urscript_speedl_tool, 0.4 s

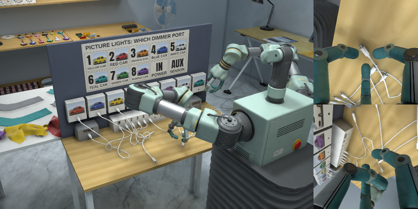R 276 711 1522, -45 88 13, 38 32 -87, 31, tips 0 29 103, 18 10 147, -18 11 147. L 123 877 1288, 0 100 -1, -99 0 16, 28, tips 0 22 132, 19 -11 133, -19 -11 133. Base. Camera 924, 0 47 88, 100 0 0

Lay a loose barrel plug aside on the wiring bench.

speedl(in_tool([0.001, 0.000, 0.000, 0.00, 0.00, 0.00]), a=5) # right
rq_move(199) # right
set_thumb([0.000, 0.000, 0.000]) # right
set_index([0.000, 0.000, 0.000]) # right
set_middle([0.000, 0.000, 0.000]) # right
speedl(in_tool([-0.010, -0.018, 0.044, -0.01, 0.00, -0.07]), a=5) # left
rq_move(204) # left
set_thumb([0.000, 0.000, 0.000]) # left
set_index([0.000, 0.000, 0.000]) # left
set_middle([0.000, 0.000, 0.000]) # left
set_base([0.000, 0.000, 0.000])
